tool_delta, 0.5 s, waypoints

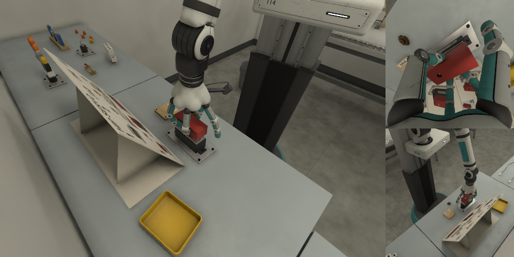R 1 419 422, -2 100 4, -72 1 -69, 43, tips 0 -29 146, 89 -29 145, 18 24 145, -17 24 146, -90 -29 145. Base. Camera 1334, 2 73 69, 100 -3 0

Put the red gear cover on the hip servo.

R500500505500500500485t500526486i500500500m496480491r506476488l500500500 B500500500
